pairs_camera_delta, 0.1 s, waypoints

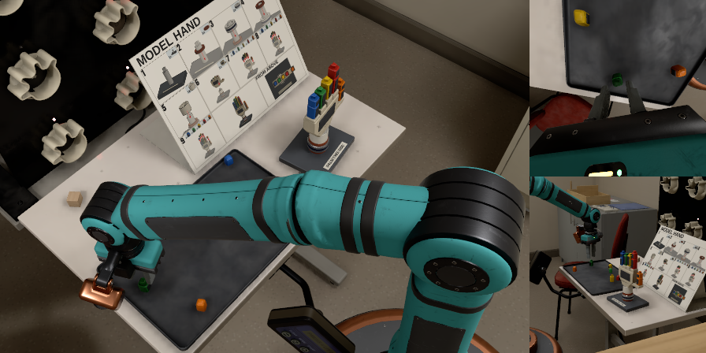R -240 189 1129, 2 58 81, 97 20 -17, 29. Camera 1089, -1 -58 -81

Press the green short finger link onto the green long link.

position x=-1 y=+5 z=+5 rotation rx=-0.3 ry=-0.2 rz=+0.2
